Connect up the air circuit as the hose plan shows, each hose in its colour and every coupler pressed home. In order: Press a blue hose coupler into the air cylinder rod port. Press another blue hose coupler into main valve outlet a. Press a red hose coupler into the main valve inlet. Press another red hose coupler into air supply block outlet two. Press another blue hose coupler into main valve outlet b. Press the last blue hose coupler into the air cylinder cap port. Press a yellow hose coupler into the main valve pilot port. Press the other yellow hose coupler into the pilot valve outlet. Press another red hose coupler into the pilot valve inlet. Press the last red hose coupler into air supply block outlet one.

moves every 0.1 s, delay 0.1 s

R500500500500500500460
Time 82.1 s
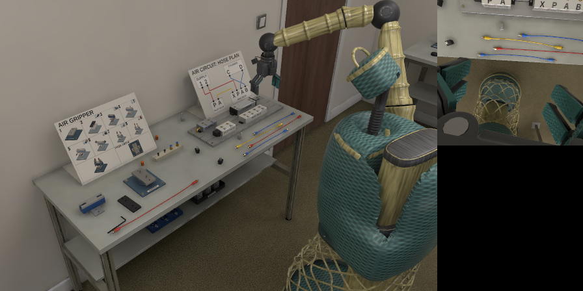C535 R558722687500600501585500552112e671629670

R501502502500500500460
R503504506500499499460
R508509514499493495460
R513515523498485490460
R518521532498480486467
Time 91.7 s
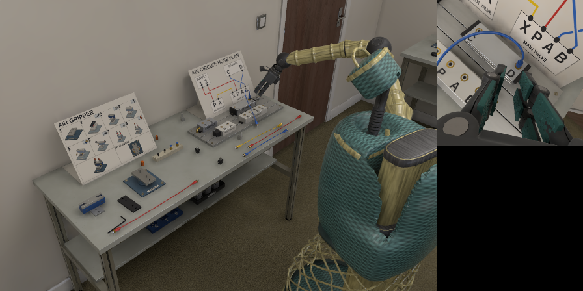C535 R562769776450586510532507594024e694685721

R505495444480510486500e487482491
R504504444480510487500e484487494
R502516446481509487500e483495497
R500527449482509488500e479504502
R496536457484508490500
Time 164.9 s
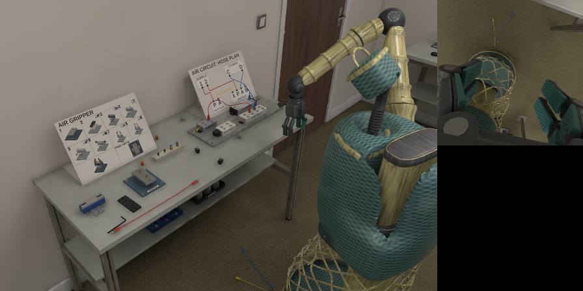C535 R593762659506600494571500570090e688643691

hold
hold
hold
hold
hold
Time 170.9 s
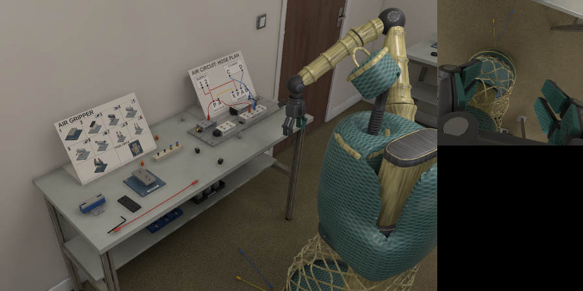C535 R593762659506600494571500570090e688643691

hold
hold
hold
hold
hold
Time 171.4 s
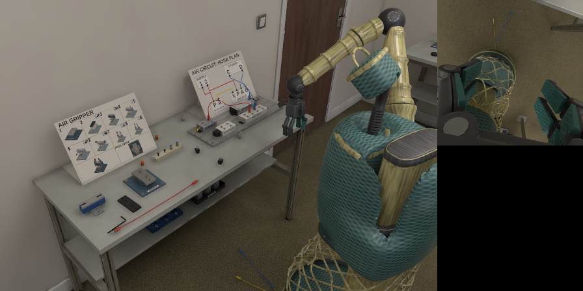C535 R593762659506600494571500570090e688643691

hold
hold
hold
hold
hold
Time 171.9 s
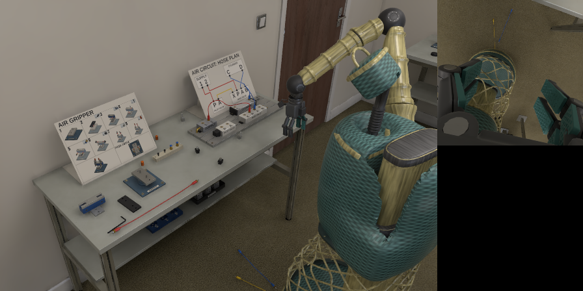C535 R593762659506600494571500570090e688643691

B498500502
B488500508
B474500518
B460499529
R500498497 B450498537
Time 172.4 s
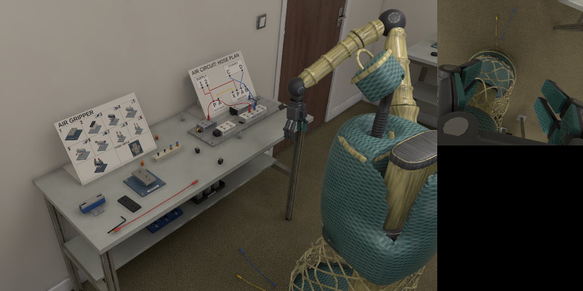C535 R593762651507600494569500573090e688643687

B445498539
B445498538
B449498535
B458499528
B472499518
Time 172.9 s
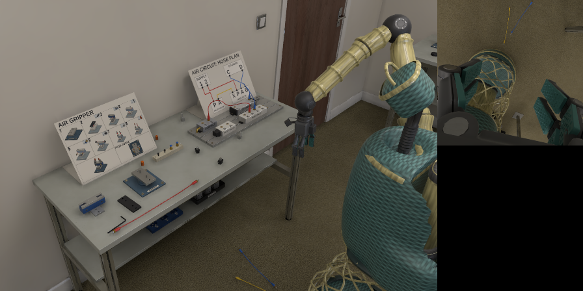C535 R597761619507600495558500582090e685643668

R500501502 B487500508
hold
hold
hold
hold
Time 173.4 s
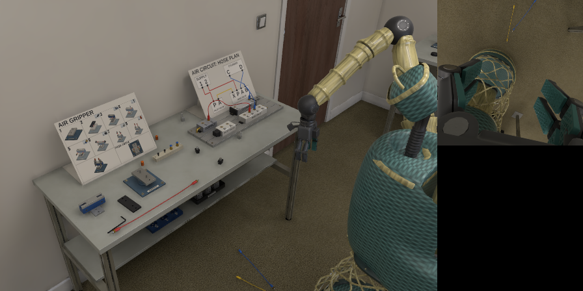C535 R599762614507600495556500583090e686643663

hold
hold
B500500500
hold
hold
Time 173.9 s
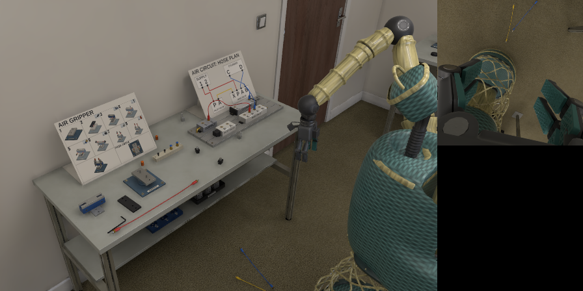C535 R599762614507600495556500583090e686643663

hold
hold
hold
hold
hold
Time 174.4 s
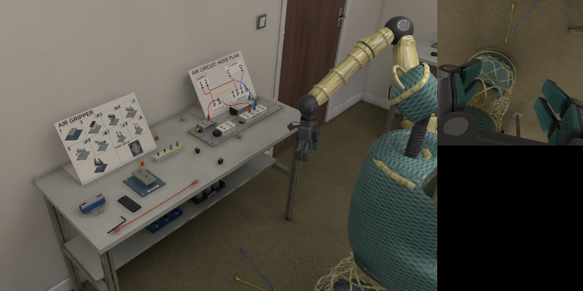C535 R599761614507600495556500583090e686643663

hold
hold
hold
R500503500e500503500
R500509500e500509500
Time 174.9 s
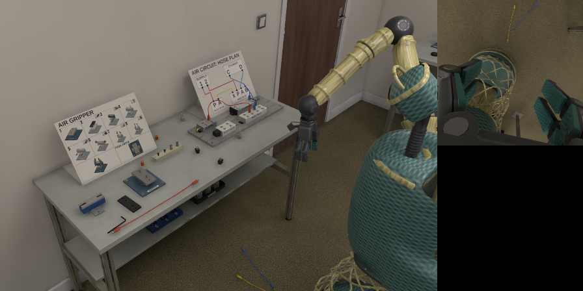C535 R599762614507600495556500583090e686643663

R500514500e500515500
R500518500e500519500
R500523499e499521500
R500527499e496522500
R500524500e498521500
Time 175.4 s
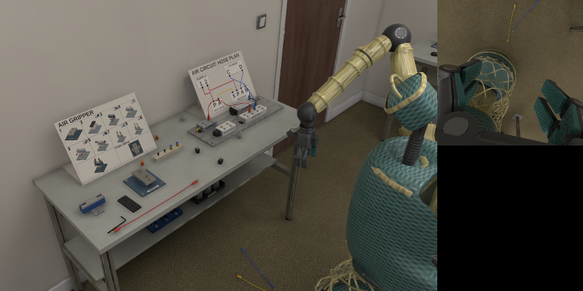C535 R599772614507600495556500583090e686651663

R499521500e500520500
R500520500e501520500
R500519500e501520500
R500519500e501520500
R500519499e500520500
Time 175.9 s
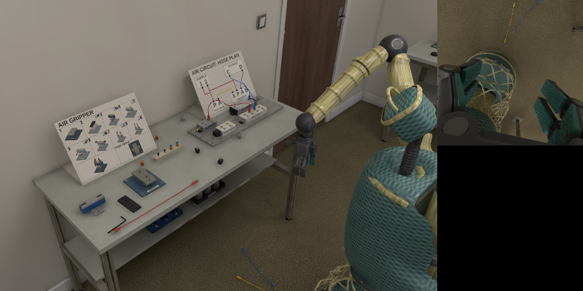C535 R599783614507600495556500583090e685662663

R500521499e499520500
R500520500e500520500
R500520500e500520500
R500519500e501520500
R499519500e500520500
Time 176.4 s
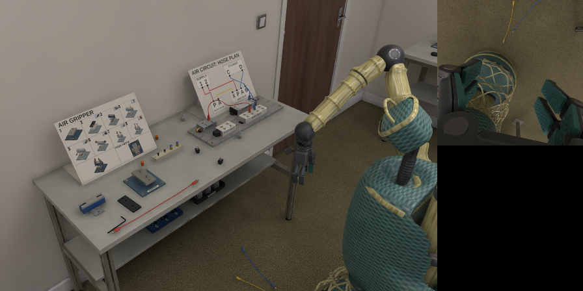C535 R599794614507600495556500583090e685673663

R499519500e500520500
R500519500e500520500
R500520499e500520500
R500520499e501520500
R500520500e501521500
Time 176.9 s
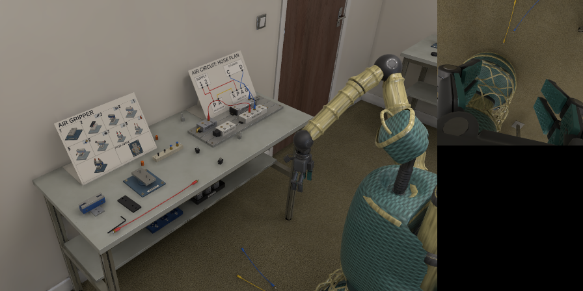C535 R599805614507600495556500583090e685684663

R500519500e501521500
R500517500e502520500
R500513500e504517499
R500507500e502510500
Re500503500
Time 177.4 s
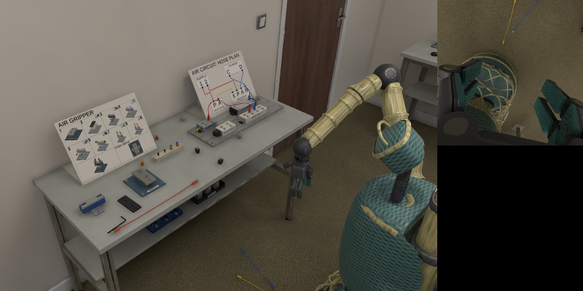C535 R599814614507600495556500583090e686695663

hold
hold
hold
hold
hold
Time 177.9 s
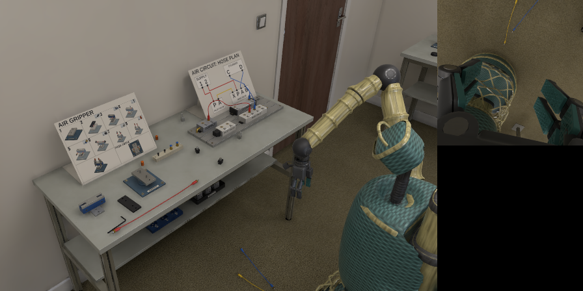C535 R599814614507600495556500583090e686695663

hold
hold
hold
hold
hold
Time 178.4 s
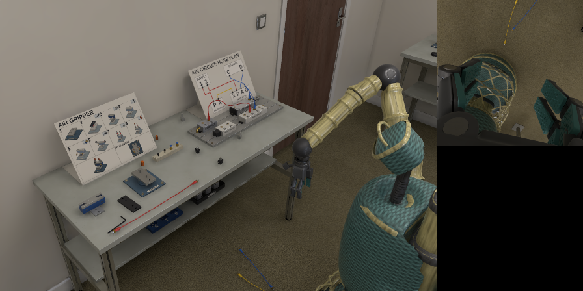C535 R599814614507600495556500583090e686695663

hold
hold
hold
hold
hold
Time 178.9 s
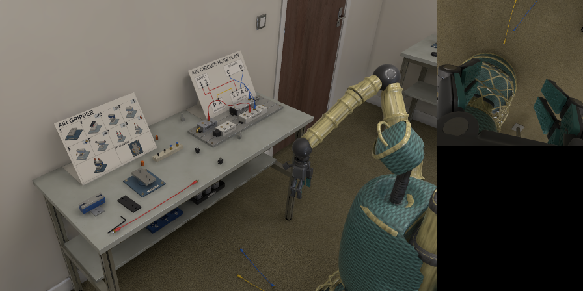C535 R599814614507600495556500583090e686695663

hold
hold
hold
hold
hold
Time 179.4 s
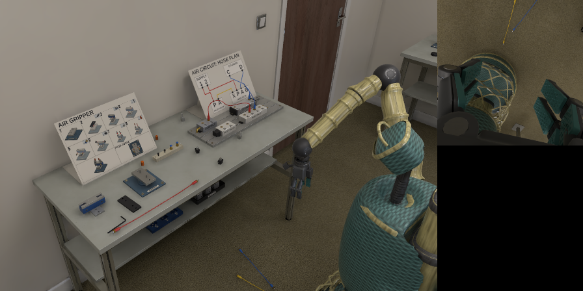C535 R599814614507600495556500583090e686695663

hold
hold
hold
hold
hold
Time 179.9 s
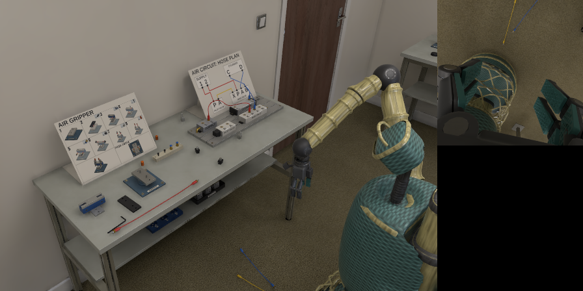C535 R599814614507600495556500583090e686695663

hold
hold
hold
hold
hold
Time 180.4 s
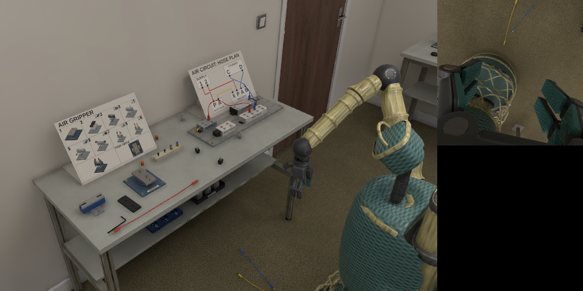C535 R599814614507600495556500583090e686695663

hold
hold
hold
hold
hold
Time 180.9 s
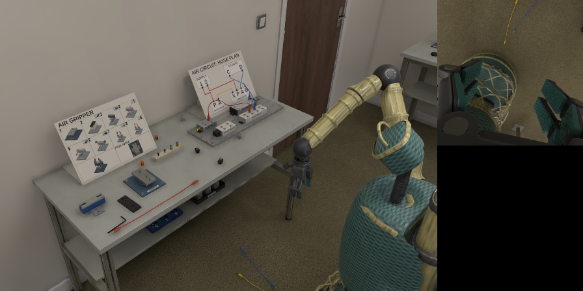C535 R599814614507600495556500583090e686695663

hold
hold
hold
hold
hold
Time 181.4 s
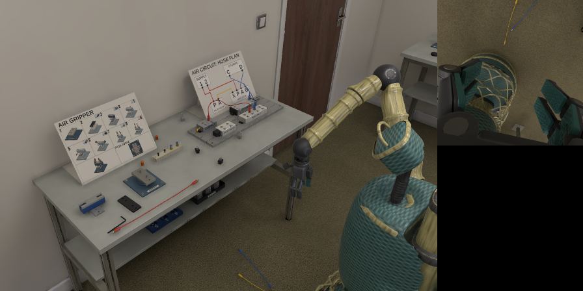C535 R599814614507600495556500583090e686695663

hold
hold
hold
hold
hold
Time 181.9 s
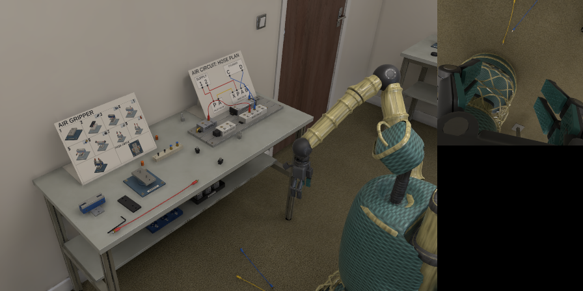C535 R599814614507600495556500583090e686695663

hold
hold
hold
hold
hold
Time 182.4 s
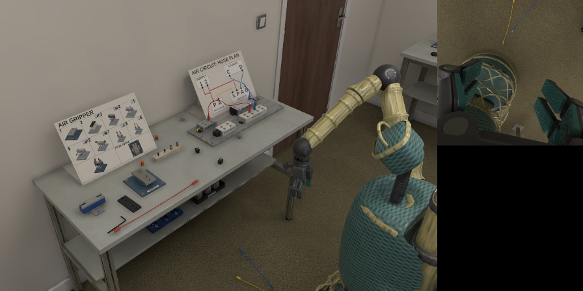C535 R599814614507600495556500583090e686695663

hold
hold
hold
hold
hold
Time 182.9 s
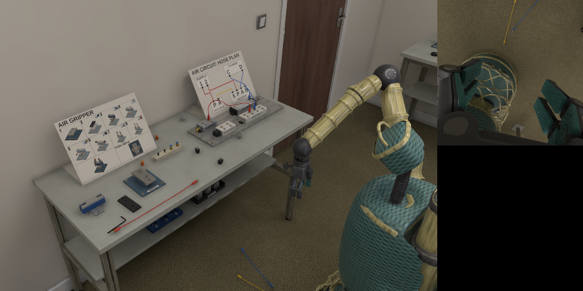C535 R599814614507600495556500583090e686695663

hold
hold
hold
hold
hold
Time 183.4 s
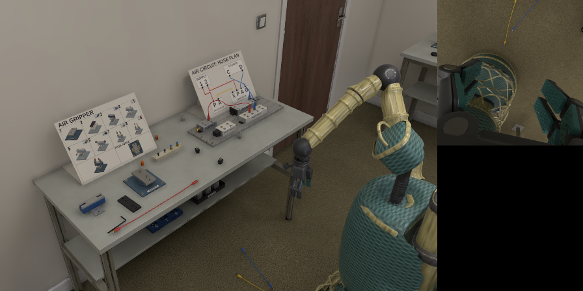C535 R599814614507600495556500583090e686695663

hold
hold
hold
hold
hold
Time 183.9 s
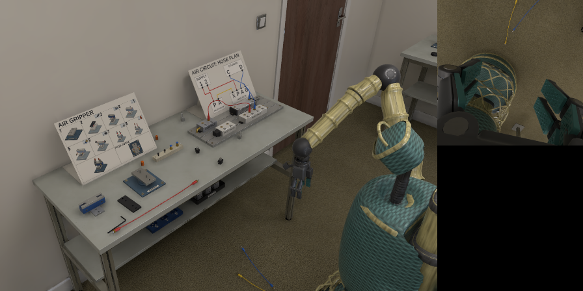C535 R599814614507600495556500583090e686695663

hold
hold
hold
hold
hold
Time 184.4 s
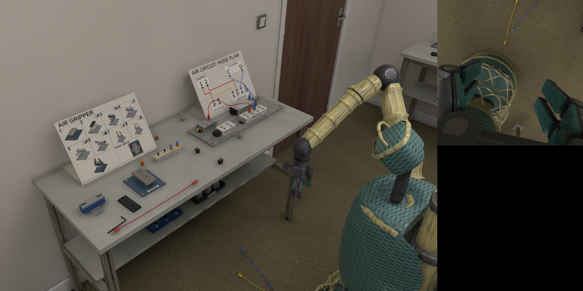C535 R599814614507600495556500583090e686695663

hold
hold
hold
hold
hold
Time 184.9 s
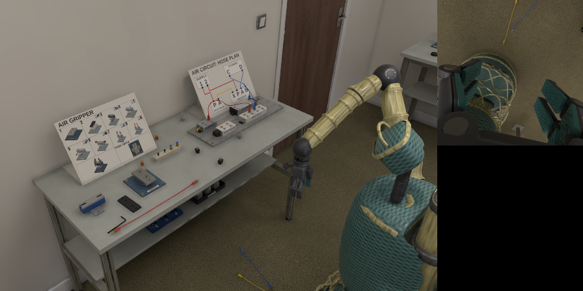C535 R599814614507600495556500583090e686695663

hold
hold
hold
hold
hold
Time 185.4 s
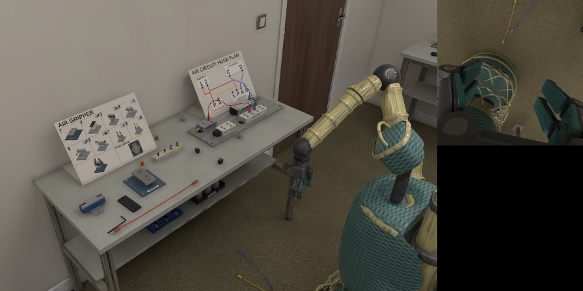C535 R599814614507600495556500583090e686695663

hold
hold
hold
hold
hold
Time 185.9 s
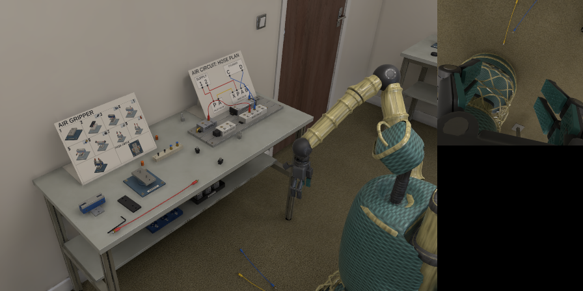C535 R599814614507600495556500583090e686695663

hold
hold
hold
hold
hold
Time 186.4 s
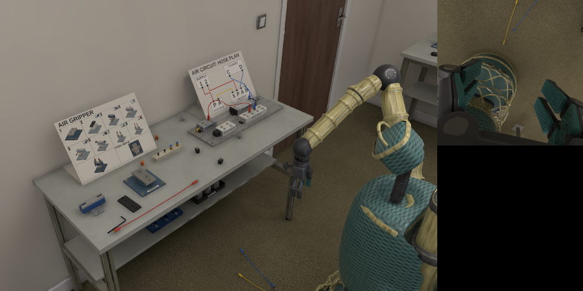C535 R599814614507600495556500583090e686695663

hold
hold
hold
R499504500
R498510502501498499500
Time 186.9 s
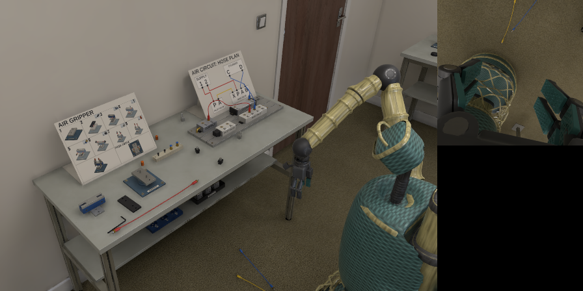C535 R599814614507600495556500583090e686695663

R495520505503490496500
R492530509506482494500e460511500
R488539512508477492500e448515498
R485543515509475491500e442517494
R484546517509474491500e441519491
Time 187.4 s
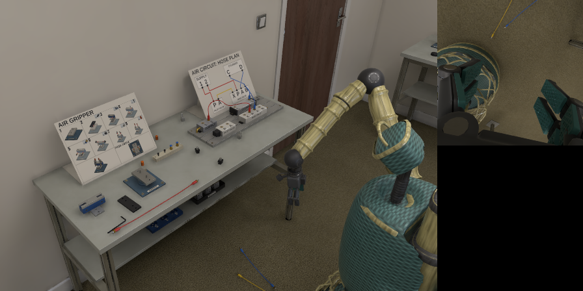C535 R595829618517598508530487594090e670700663

R484548518509475491500e442522489
R484549519509475491500e443524487
R483550519509475492500e444527486
R482550519509475492500e446529484
R483551520509476492500e448532483
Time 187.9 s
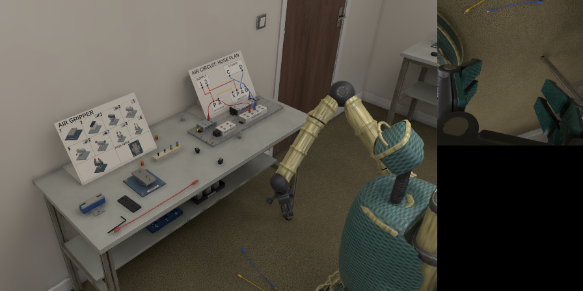C535 R586855628525591533482471594090e639713658

R482552520508476492500e451534482
R482552521508476492500e453536481
R482553521508476493500e456538480
R482553521508476493500e459540480
R482553521508476493500e462543480
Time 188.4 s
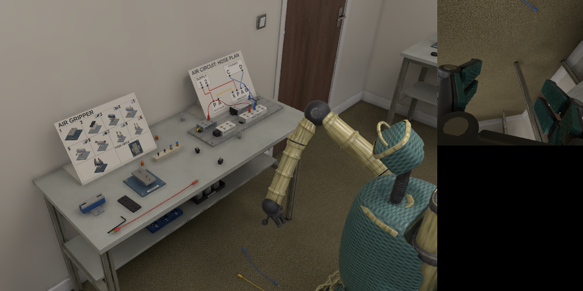C535 R576884639519581555439466571090e613732649

R482553522508477493500e465545481
R482553522508477493500e468548482
R482553522508476493460e482559505
R482554521508476493460e499571530
R483555523508477493460e505573532
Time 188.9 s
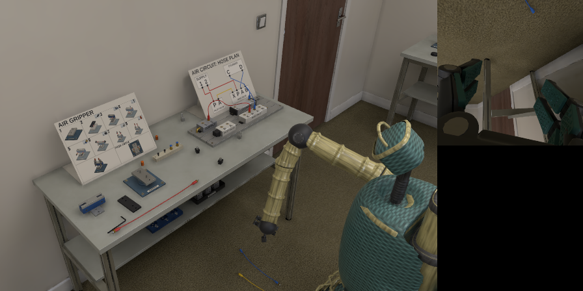C535 R566913651503570571411470534086e597759642

R482555523508477493460e497562510
R482554523508477493472e499558506
R482554523507477493500
R484555524507478493500e498551495
R482554523507477493500e497552490
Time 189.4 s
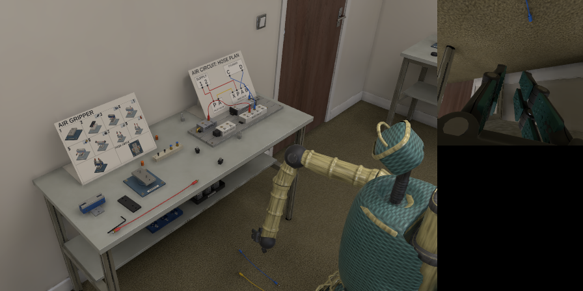C535 R556942664482560578402482491024e596793649

R483556524507477493500e499552488
R483556524507478493500e502554488
R483554524506480494500e506555489
R484554522504487496500e511555491
R485549520501494499500e514553493
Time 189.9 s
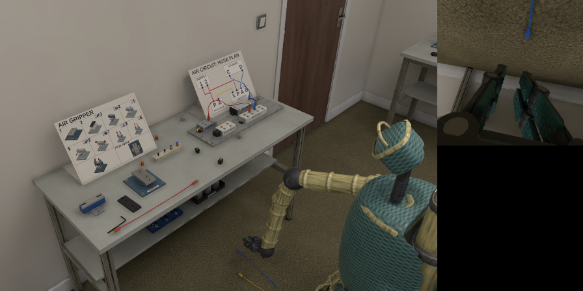C535 R547973676461554574411498455024e597822643

R490536515500498500500e513540495
R494521510
R497509506
R500503503
hold
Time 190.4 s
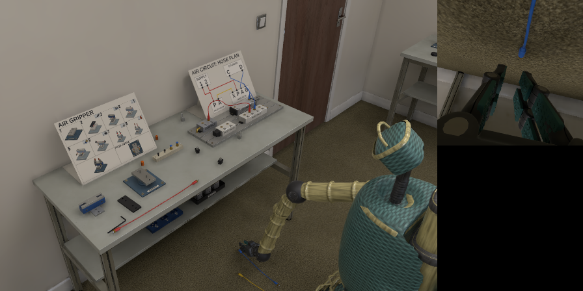C535 R542987682460554574412499452024e602841640

hold
hold
hold
hold
hold
